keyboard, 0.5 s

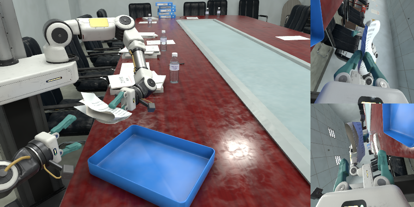R -222 341 528, 50 0 87, 0 100 0, 70. L -138 341 670, -50 0 -87, 0 -100 0, 2. Camera 535, -1 44 90, 100 2 0

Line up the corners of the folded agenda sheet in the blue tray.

R> d45 r17 w24 q10 L> x2
